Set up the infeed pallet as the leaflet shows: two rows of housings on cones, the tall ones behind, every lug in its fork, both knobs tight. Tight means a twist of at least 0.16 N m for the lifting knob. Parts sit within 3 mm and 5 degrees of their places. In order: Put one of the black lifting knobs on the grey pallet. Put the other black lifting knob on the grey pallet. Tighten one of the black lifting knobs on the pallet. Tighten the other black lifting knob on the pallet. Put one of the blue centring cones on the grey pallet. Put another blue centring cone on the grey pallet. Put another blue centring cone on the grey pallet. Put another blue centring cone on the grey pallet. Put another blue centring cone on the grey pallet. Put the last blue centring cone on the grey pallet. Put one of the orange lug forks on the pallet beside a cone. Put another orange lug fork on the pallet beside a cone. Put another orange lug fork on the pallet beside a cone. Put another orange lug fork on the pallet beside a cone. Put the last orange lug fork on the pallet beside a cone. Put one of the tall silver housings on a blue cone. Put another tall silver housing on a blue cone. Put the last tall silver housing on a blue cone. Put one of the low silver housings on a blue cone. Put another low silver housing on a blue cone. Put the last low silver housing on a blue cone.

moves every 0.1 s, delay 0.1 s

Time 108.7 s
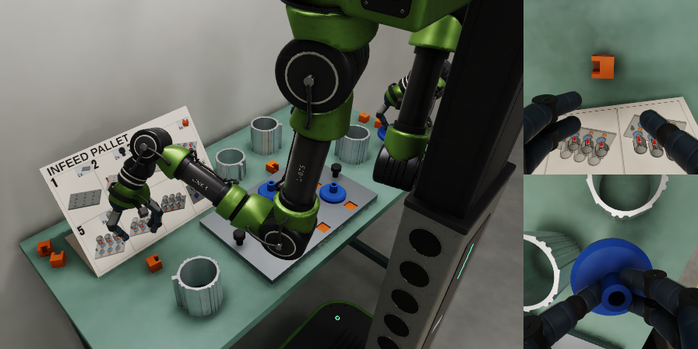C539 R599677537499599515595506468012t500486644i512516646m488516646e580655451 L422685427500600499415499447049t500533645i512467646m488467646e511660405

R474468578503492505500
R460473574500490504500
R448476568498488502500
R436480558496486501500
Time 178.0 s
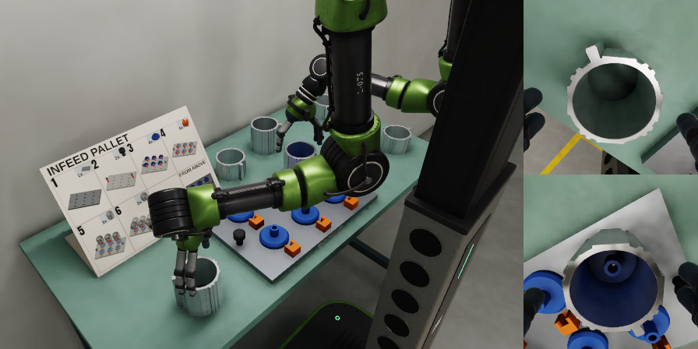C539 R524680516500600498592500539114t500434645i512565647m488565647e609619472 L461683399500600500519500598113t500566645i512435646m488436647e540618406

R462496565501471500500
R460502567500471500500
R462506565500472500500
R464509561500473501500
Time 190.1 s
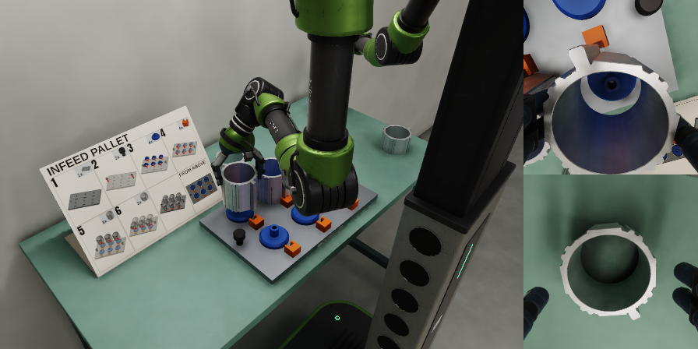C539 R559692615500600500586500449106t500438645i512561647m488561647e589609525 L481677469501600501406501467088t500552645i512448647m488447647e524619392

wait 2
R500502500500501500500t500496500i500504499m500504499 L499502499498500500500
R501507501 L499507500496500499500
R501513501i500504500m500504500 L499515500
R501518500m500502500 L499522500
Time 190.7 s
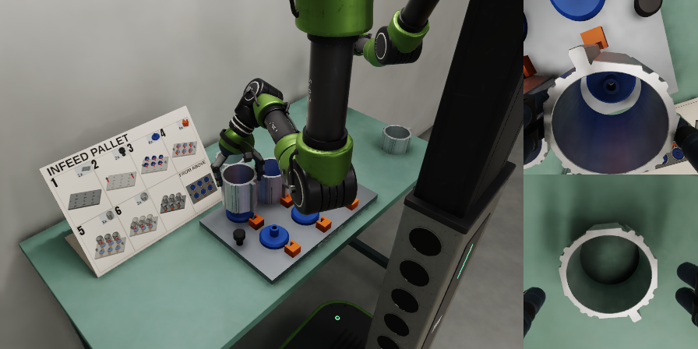C539 R559693615500600500585500448113t500434645i512564646m488564646e588609525 L481678469501600498406500467088t500552645i512448647m488447647e524620393

R500521500 L500525499
R500520498 L500524498
R500517498 L500519498
R500512498 L500514498
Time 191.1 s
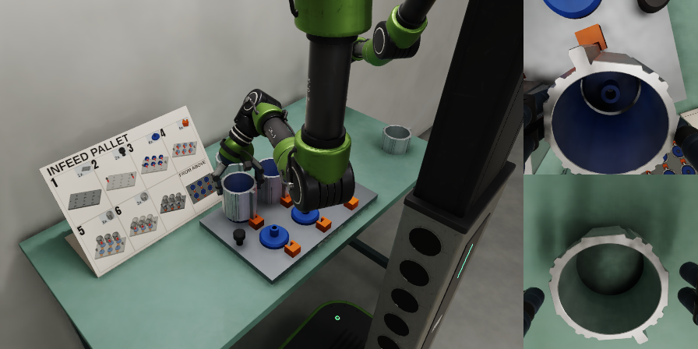C539 R559700616500600500585500448115t500433645i512565647m488565647e588607529 L481686469501600497406500466088t500552645i512448647m488447647e523620394

L500508499
hold
hold
hold
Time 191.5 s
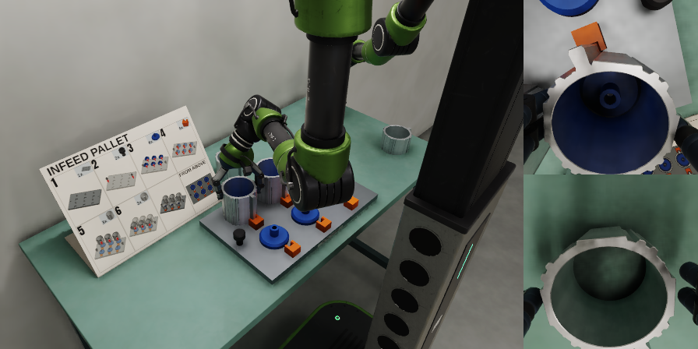C539 R559703616500600500585500448115t500433645i512565647m488565647e587605531 L481689469502600497406500467088t500552645i512448647m488447647e523620395

hold
hold
hold
R501498499
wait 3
R500500499t500505500i500496500m500496500 Lt500480499i500517499m500516500
Rt500512500i500489500m500488500 Lt500493500i500506500m500505500
Rt500512500i500489500m500488500 Lt500501500i500499500m500499500
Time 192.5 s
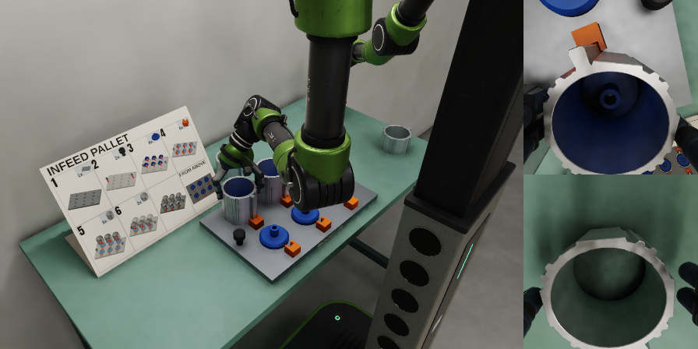C539 R559703616500600500585500448110t500436645i512563647m488563647e587605531 L481689469502600497406501467088t500553645i512448647m488447647e523620395

Rt500512500i500489500m500488500 Lt500502500i500498500m500498500
Rt500511500i500489500m500489500 L500497499t500503500i500497500m500497500
Rt500505500i500498500m500497500 L500495498t500503500i500496500m500496500
R500495499t500514501i500492501m500490501 L500490498t500508500i500493500m500493500
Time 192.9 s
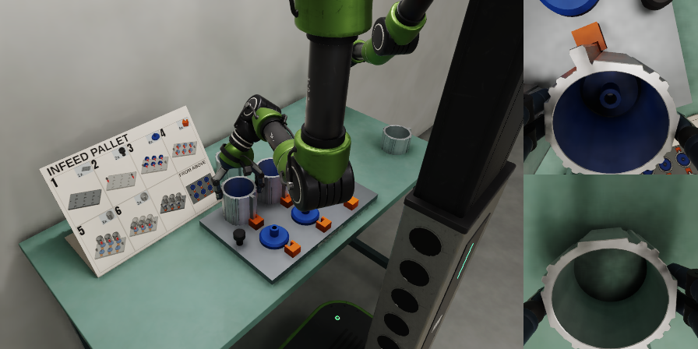C539 R559703616500600500585500448090t500446645i512553647m488553646e587605532 L481689469502600497406500467094t500556645i512445647m488445647e523620395

R500488498t500524499i500484500m500482500 L501485498t500506500i500495500m500495500
R500476498500498500500t500527498i500481500m500479500 L501478499
R499462497500496500500t500527497i500479499m500476499 L502475501
R498447491500493500500t500526498i500478499 L507474510
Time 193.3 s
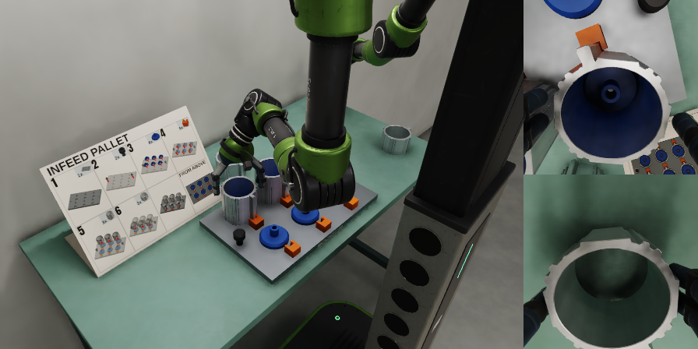C539 R559699616500600500586500449088t500448645i512553647m488553646e588606530 L481684469501600497406500467106t500562645i512440647m488439647e523620394

R495437484500490500500 L513477522
R490433471500488500500 L517483534501501500500
R486435458500487500500 L518490542
R482443443500486500500 L516495546501502500500
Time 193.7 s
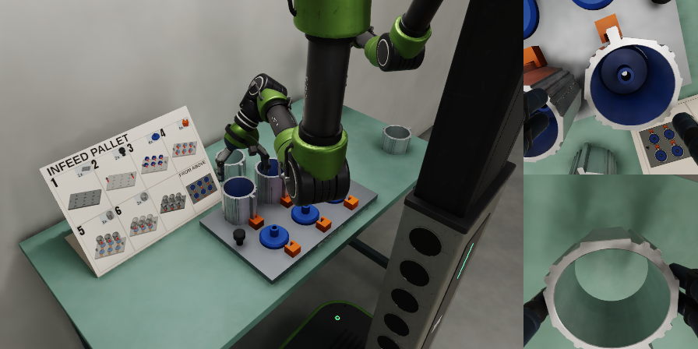C539 R557681611499600500591501458088t500448645i512553647m488553646e589611520 L485677476501600497406500467106t500562645i512439647m488439647e522620398

R479452431499485499500 L512498548
R478464421499485499500 L507498549501502500500
R479475414499485500500 L501499550
R481485411499484500500 L494499549501502500500
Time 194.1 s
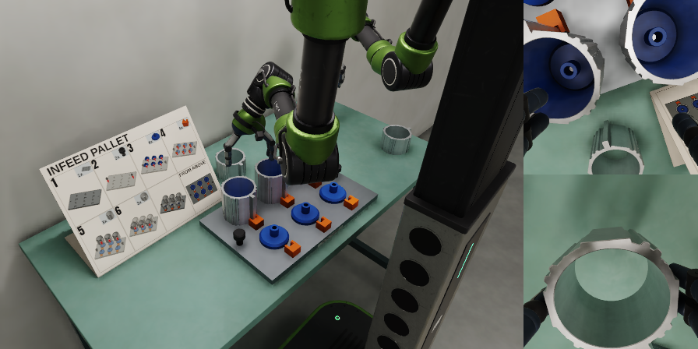C539 R551666590500600501596500473088t500448645i512553647m488553646e590617504 L488677492501600498405500469106t500562645i512439647m488439647e519619411

R484492409499484500500 L487501548501502500500
R487495409499484500500 L481503546
R490498408499484500500 L476506543502502500500
R493498408499484501500 L473509538
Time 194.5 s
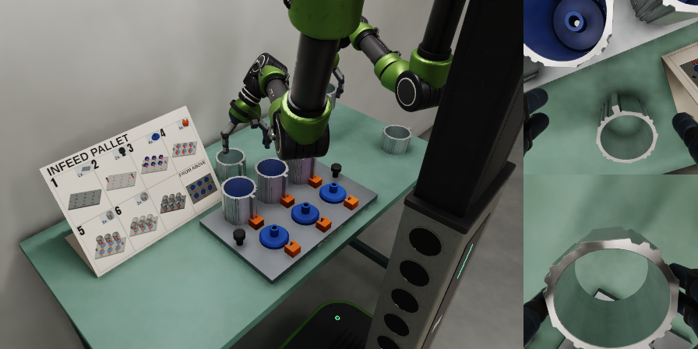C539 R546664562500600501599500489088t500448645i512553647m488553646e595620483 L484678507501600498404500470106t500562645i512439647m488439647e517616427

R495499407499484501500 L471513533
R499499407499484501500 L473518527501501501500
R502499407499484500500 L477522521501501501500
R506499407499484500500 L482525514501501501500
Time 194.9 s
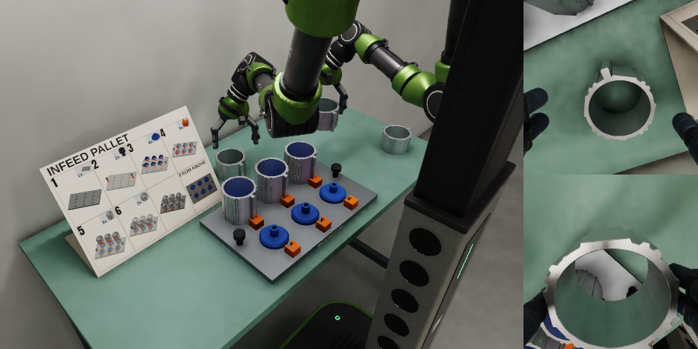C539 R544664533500600500600500507088t500448645i512553647m488553646e607618464 L476682518501600499404500472106t500562645i512439647m488439647e512611440

R508499409500485500500 L487524509
R511499415500486500500 L493520505501501501500
R512501423499487501500 L496515502
R512508435499488501500
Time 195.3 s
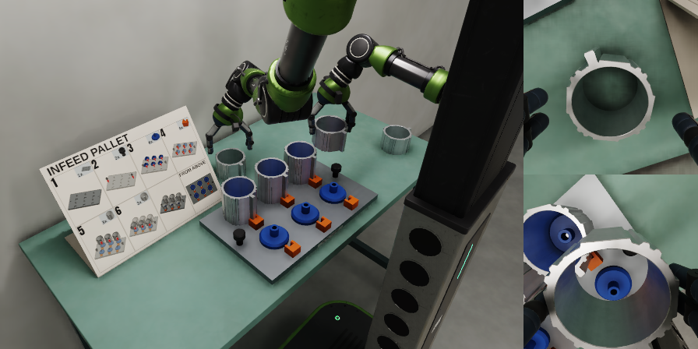C539 R546664506501600501597499522088t500448645i512553647m488553646e627610454 L471690522500600499404500473106t500562645i512439647m488439647e509607447

R511518447499490501500
R508531463499493500500 L500502499
R505541477
R503544488500498500500 L500500499
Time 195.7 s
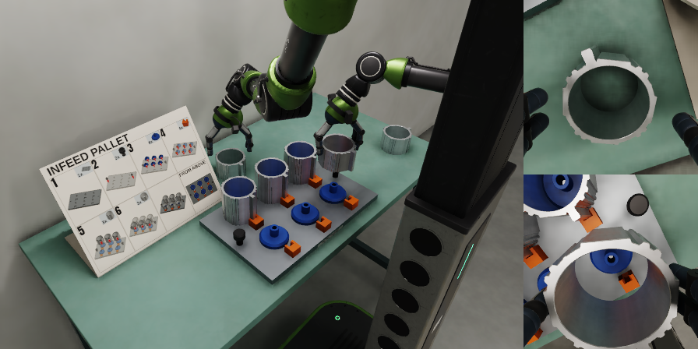C539 R549670490500600500595500532088t500448645i512553647m488553646e643604460 L471692522500600500404500473106t500562645i512439647m488439647e509606448

R502541494
R501532496
R501522497
R500512498
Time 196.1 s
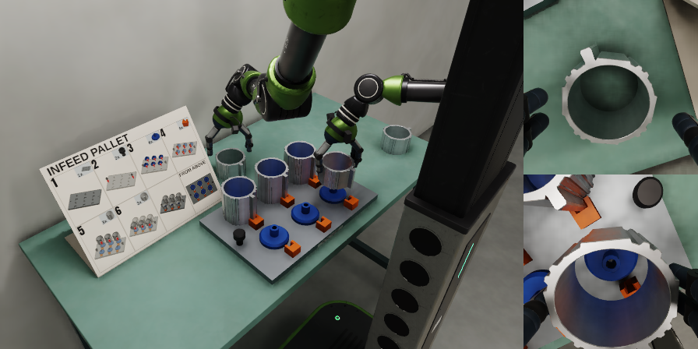C539 R550683488500600500594500533088t500448645i512553647m488553646e644605463 L471692522500600500404500473106t500562645i512439647m488439647e509606448

hold
hold
hold
hold
hold
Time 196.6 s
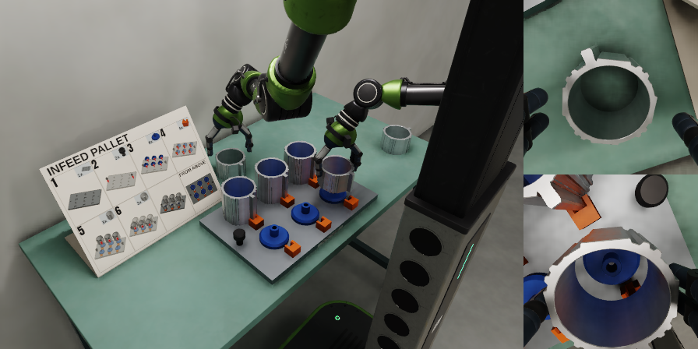C539 R550685488500600500594500534088t500448645i512553647m488553646e643605463 L471692522500600500404500473106t500562645i512439647m488439647e509606448

hold
R501499499
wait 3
R500503498499500500500 L501503500t500504501i500496500m500496500
R500508498498500500500 L501507500501501499500
R499516498 L501514501t500503500
R500521499 L500519500
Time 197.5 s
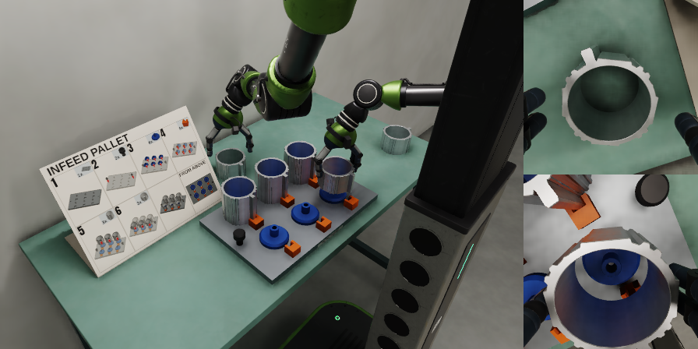C539 R550686488500600499594500534088t500448645i512553647m488553646e642605463 L471693522500600500404500473112t500565646i512437647m488436647e509606449

R500524499 L500521500i500499500
R500524499 L500521499
R500520499 L500517499
R500515498 L501513498
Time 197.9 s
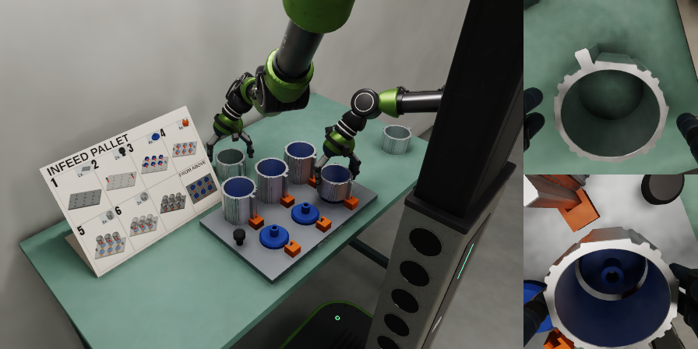C539 R550694488500600498594500533088t500448645i512553647m488553646e640607463 L471699523501600500403501474114t500566645i512435647m488435647e507603453

hold
hold
hold
hold
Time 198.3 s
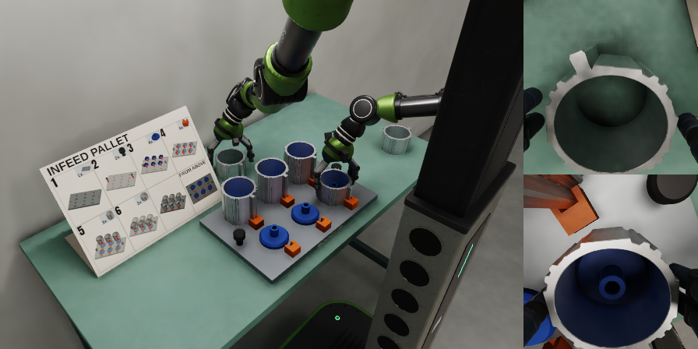C539 R550698488500600499594500533088t500448645i512553647m488553646e639608464 L471702522501600500403501474114t500566645i512435647m488435647e507601456

hold
Rt500513500i500489500m500488500 L500500499t500491500i500508500m500507500
Rt500500501i500500501m500500501 L500501499t500488500i500512500m500511500
Rt500498500i500501500m500501500 Lt500488500i500511500m500511500
R501499499t500497500i500502500m500502500 Lt500488500i500511500m500511500
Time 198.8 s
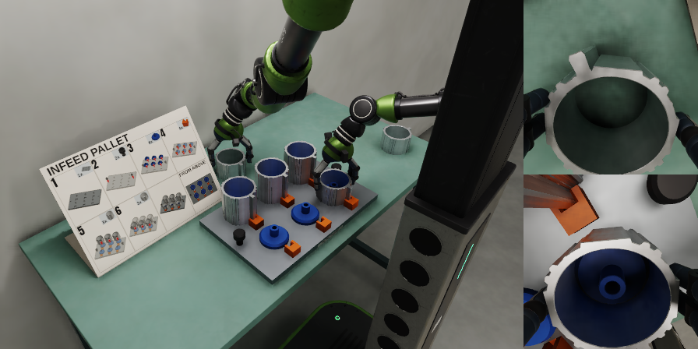C539 R549698488500600498594500534091t500447645i512555647m488555647e639608464 L471703522501600500403501474097t500557646i512444647m488443647e507601456

R501497499t500497500i500503500m500503500 Lt500494500i500510500m500511500
R500494499t500491500i500507500m500507500 L500499499t500491501i500506501m500505501
R500486499t500488500i500510500m500509500 L500496499t500481500i500513501m500512501
R500479499500499500500t500491500i500507500 L500491499t500473498i500519500m500518500
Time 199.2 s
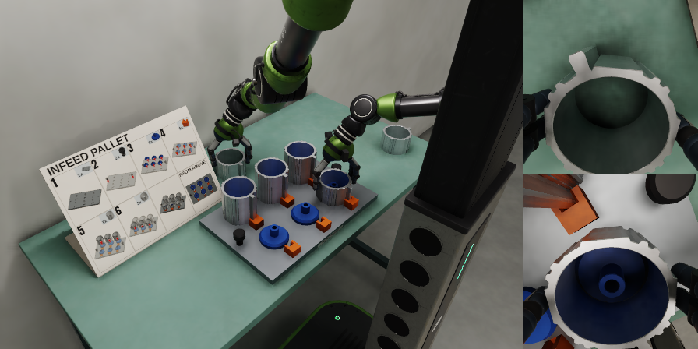C539 R550697488500600498594500533102t500440646i512560647m488560647e639607463 L471703522500600500403501474090t500554645i512447647m488447647e507600456

R501474504500495500500 L500482499t500474498m500519500
R503473510500490500500 L500471499t500474498i500522499m500522499
R504478521500482500500 L500459495i500523499
R505484531500476501500 L501448491500499500500
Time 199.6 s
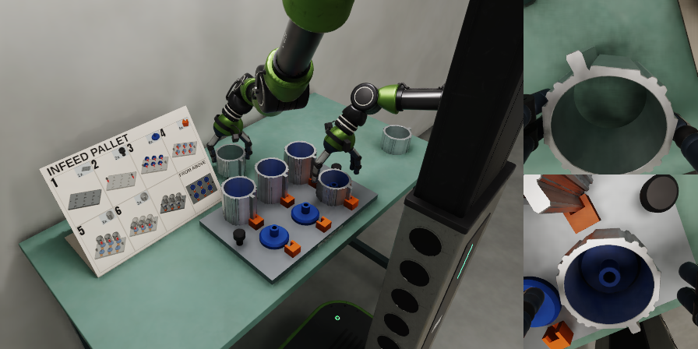C539 R550689490500600498592500539114t500434645i512565647m488565647e639607460 L471698523500600501403501474088t500552645i512447647m488447647e508603452

R506490540500470501500 L501441483
R507493547500465501500 L502439475499498500500
R509495555500460500500 L504443463
R512496560502456500500 L507448452499498500500
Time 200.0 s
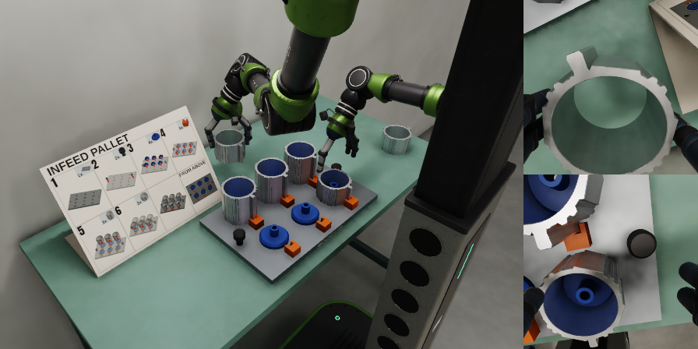C539 R552686503499600499574501567114t500434645i512565647m488565647e625611453 L471680517500600500404500472088t500552645i512447647m488447647e510610441

R515497565509457502500 L512457438
R519498565516459504500 L518465428500498500500
R522499564523459504500 L524476420
R525500561526457501500 L529484417499498500500
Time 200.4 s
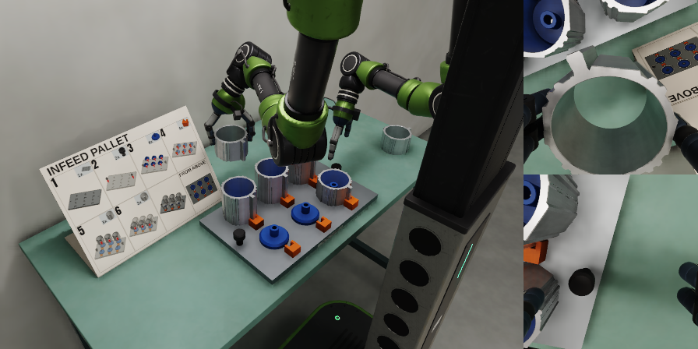C539 R556685524494599508537494593114t500434645i512565647m488565647e609616460 L475667499500600501404500471088t500552645i512447647m488447647e515617424

R528501557526454497500 L533491416499498500500
R531503553523451492500 L537495418499498500500
R534504547518449488500 L540498420499498500500
R538504543513448484500 L543499424
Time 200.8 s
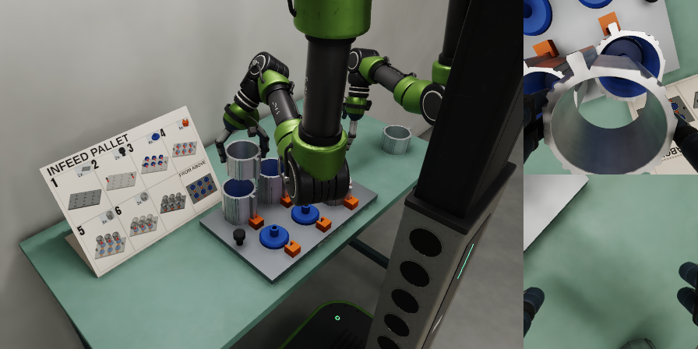C539 R565686542486594530489469594114t500434645i512565647m488565647e604618463 L486664473500600500405500469088t500552645i512447647m488447647e522620399

R544504536505448481500 L542499433499498500500
R549504532499449479500 L538501443
R555505526490452478500 L533509454
R560506522484455479500 L528519464
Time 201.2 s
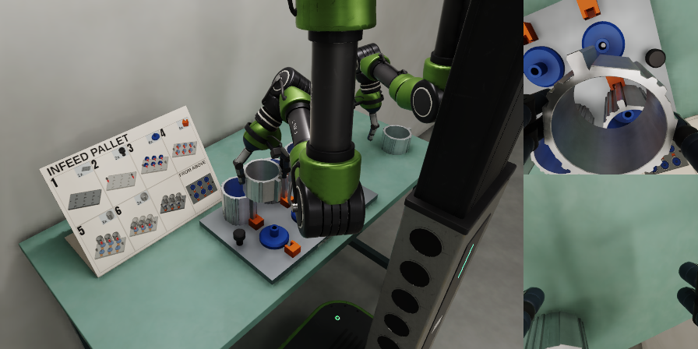C539 R578687554486595527435471570114t500434645i512565647m488565647e600619468 L498664453499600500406499467088t500552645i512447647m488447647e524616375

R566507517481457482500 L521531475
R569508511482458485500 L513540484
R566508504487459490500 L507543491
R560508499493462493500 L503540495
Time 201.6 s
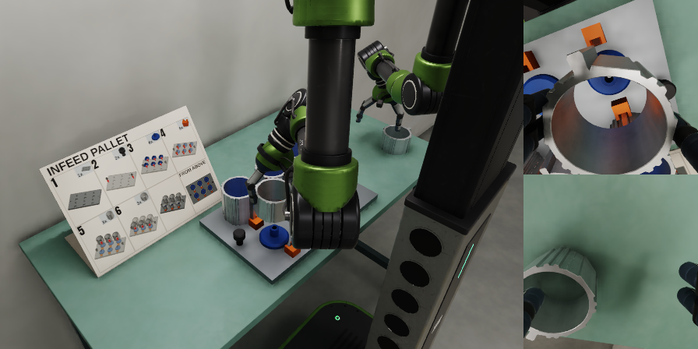C539 R598690558496600504407495535114t500434645i512565647m488565647e597620477 L504674445499600500406499467088t500552645i512447647m488447647e521613365

R546506496498469496500 L502531497
R533505496500477497500 L501522498
R518503497501486498500 L501512499
hold
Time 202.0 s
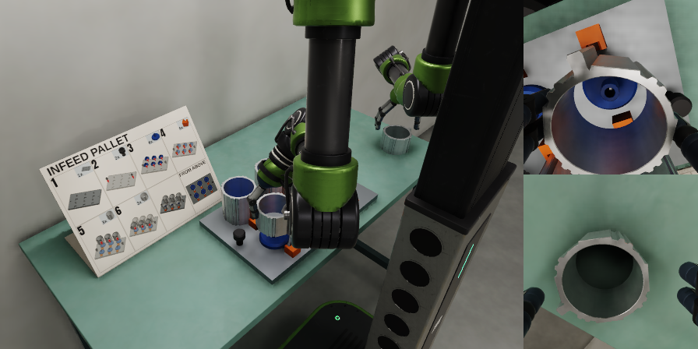C539 R613692558499600499400499504114t500434645i512565647m488565647e596620474 L505684444500600499406500467088t500552645i512447647m488447647e520613365

hold
hold
R501500500
hold
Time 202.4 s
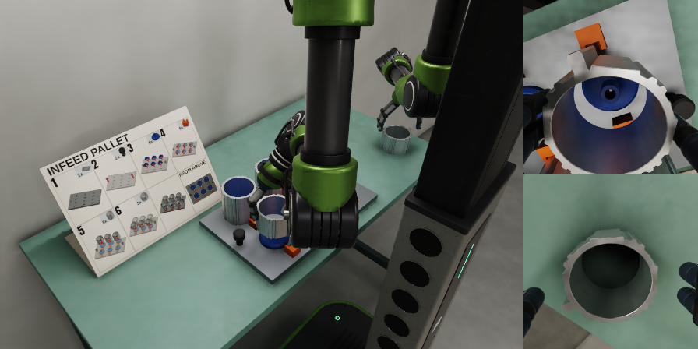C539 R614692558500600500400500500114t500434645i512565647m488565647e596619473 L505685444500600500406500467088t500552645i512447647m488447647e520613366

hold
hold
hold
R500500501
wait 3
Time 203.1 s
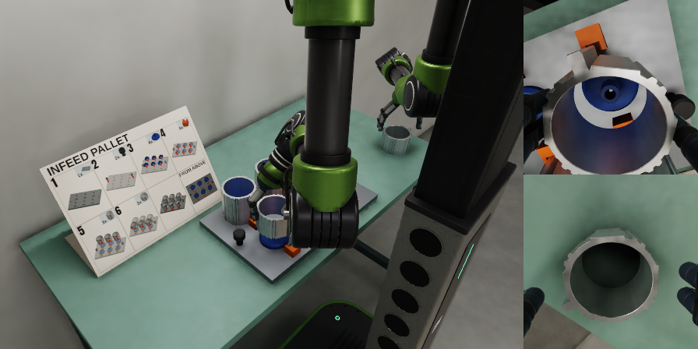C539 R614692558500600500400500500114t500434645i512565647m488565647e596620473 L505685444500600500406500467088t500552645i512447647m488447647e520613366

hold
R501503500 L500503499500499500500
R501507501 L500508499
R501513501 L500516499
R501518501 L500522499
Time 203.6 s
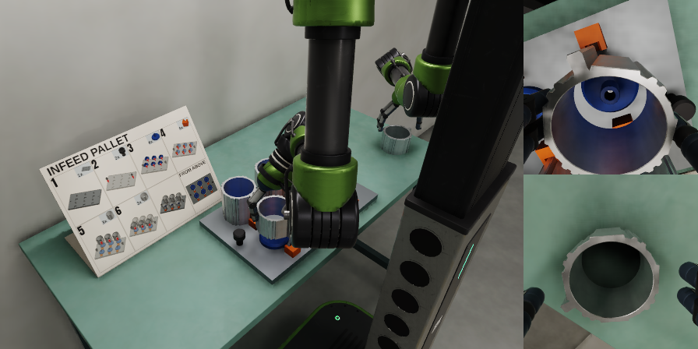C539 R614693558500600500400500500114t500434645i512565647m488565647e596620474 L505686444500600499406500466088t500552645i512447647m488447647e521613366

R500521500 L500525499
R500521500 L500525499
R500517500 L500520499
R500512500 L501515500
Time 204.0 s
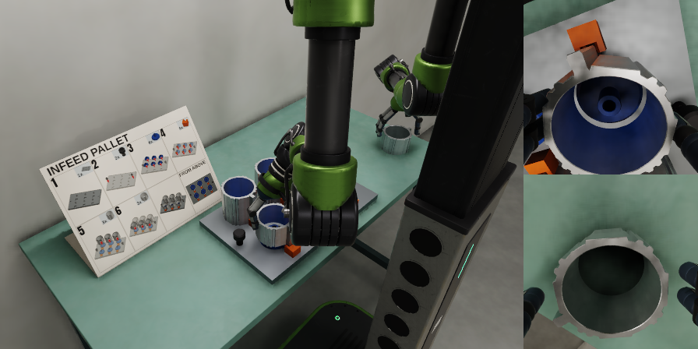C539 R614699558500600500400500500114t500434645i512565647m488565647e596620476 L505694444500600499406500466088t500552645i512447647m488447647e521614368

R501507499
hold
L500500499
hold
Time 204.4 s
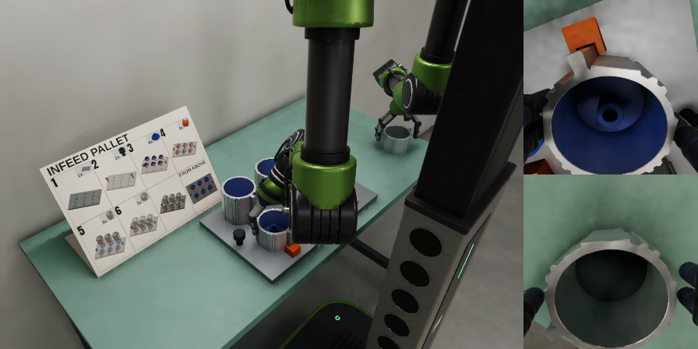C539 R614702559500600500400500500114t500434645i512565647m488565647e596620477 L505698444500600499406500466088t500552645i512447647m488447647e521614369

R500500499 L500500499
L500500499500500500500
hold
hold
R500500499t500504500i500496500m500496500 Lt500480499i500517500m500516500
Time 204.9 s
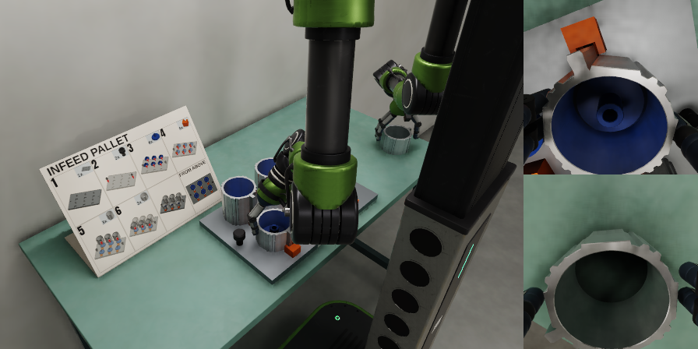C539 R614703558500600500400500500114t500434645i512565647m488565647e596620477 L505698444501600500406500466088t500552645i512447647m488447647e521614369

R500501500t500512500i500489500m500488500 Lt500493500i500506500m500505500
Rt500512500i500489500m500488500 L500499499t500501500i500499500m500499500
Rt500512500i500489500m500488500 Lt500502500i500498500m500498500
Rt500511500i500489500m500489500 L501497499t500503500i500497500m500497500
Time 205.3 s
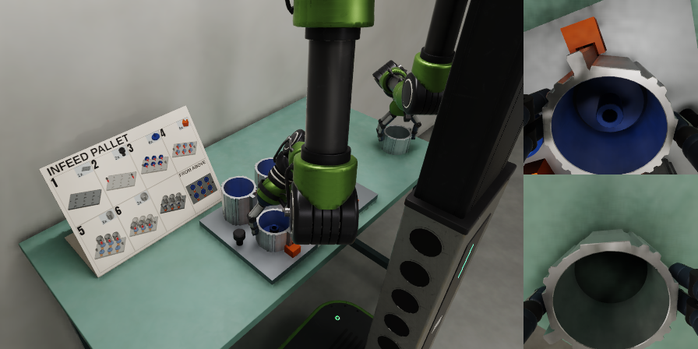C539 R614703559500600500400500500093t500445646i512555647m488554647e596620477 L505698444501600500406500466091t500553645i512445647m488445647e521614369

R501499499t500504500i500498500m500496500 L501495499t500504500i500496500m500496500
R501495499t500514501i500491501m500489501 L501489500t500509500i500493500m500493500
R501488499500501500500t500524499i500483500m500482500 L500483500t500507500i500496500m500496500
R499472499500504500500t500526498i500481500m500479500 L500475499500498500500t500504500
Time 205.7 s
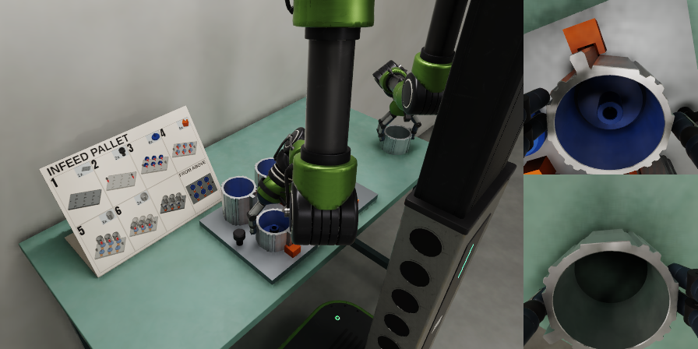C539 R614703558500600500400500500089t500447646i512554647m488553647e596620477 L505696444500600500406500466103t500560645i512440647m488440647e521614368

R497455500500507500500t500527497i500478499m500477499 L498468498500495500500
R490436500500512500500m500476499 L490462495500489500500
R481424500501515500500 L480459492500482500500
R467420498506514501500t500526498 L470463487500477500500
